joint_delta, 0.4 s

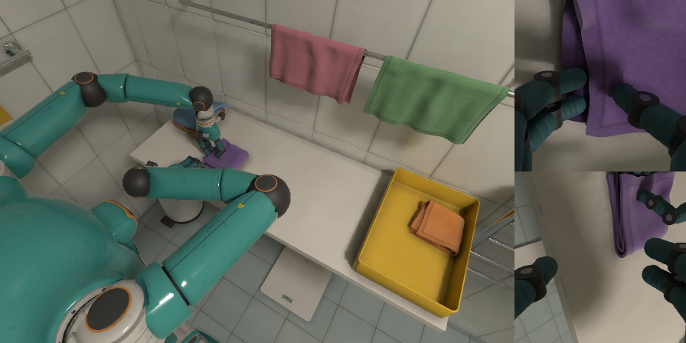R joints 97 33 -81 131 -136 99 -62, 403 19 956, 66 10 -75, 75 -5 65, 66, tips 0 -42 146, 12 41 147, -12 41 147. L joints 99 39 -86 74 -84 77 -36, 554 80 893, 0 -2 -100, -3 -100 2, 20, tips 0 18 145, 12 -18 146, -12 -19 146. Torso joints 464. Base. Camera 101 -459 1667, 48 37 -79, 58 -81 -2

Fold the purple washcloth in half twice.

R500500500500500500500501t500500500i500500500m500500500 L500498500499500500501488t500492497i500506498m500506498 B500500500
